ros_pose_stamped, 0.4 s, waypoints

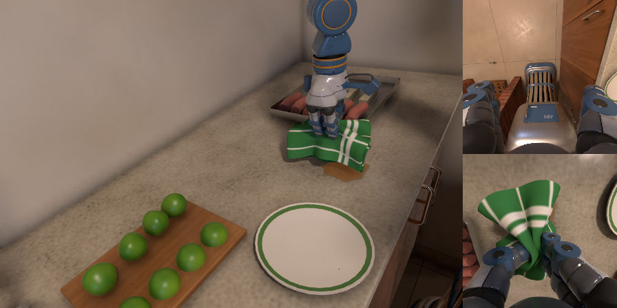R 138 -449 1003, -1 2 -100, 100 0 -1, 4, tips 0 -18 116, 14 8 119, -15 8 120. L 483 -10 1120, 0 0 -100, 0 -100 0, 115, tips 0 72 116, 15 -71 117, -15 -71 117. Camera 681 -220 1318, -62 -58 -53, -62 77 -13
right_pose: {position: {x: 0.1385, y: -0.4493, z: 1.0029}, orientation: {x: -0.707, y: -0.707, z: -0.004, w: 0.012}}
right_gripper: {position: 0.0036}
right_thumb: {thumb_x: 0.0000, thumb_y: -0.0182, thumb_z: 0.1161}
right_index: {index_x: 0.0144, index_y: 0.0077, index_z: 0.1195}
right_middle: {middle_x: -0.0145, middle_y: 0.0084, middle_z: 0.1196}
left_pose: {position: {x: 0.4828, y: -0.0102, z: 1.1201}, orientation: {x: 1.000, y: 0.000, z: 0.000, w: 0.000}}
left_gripper: {position: 0.1146}
left_thumb: {thumb_x: 0.0000, thumb_y: 0.0720, thumb_z: 0.1156}
left_index: {index_x: 0.0152, index_y: -0.0707, index_z: 0.1173}
left_middle: {middle_x: -0.0152, middle_y: -0.0706, middle_z: 0.1173}

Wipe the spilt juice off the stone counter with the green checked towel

right_pose: {position: {x: 0.1418, y: -0.4293, z: 0.9397}, orientation: {x: -0.703, y: -0.712, z: -0.001, w: 0.001}}
right_gripper: {position: 0.0009}
right_thumb: {thumb_x: 0.0000, thumb_y: 0.0013, thumb_z: 0.1022}
right_index: {index_x: 0.0149, index_y: -0.0097, index_z: 0.1086}
right_middle: {middle_x: -0.0149, middle_y: -0.0084, middle_z: 0.1086}
left_pose: {position: {x: 0.4834, y: -0.0106, z: 1.1196}, orientation: {x: 1.000, y: 0.000, z: 0.000, w: 0.000}}
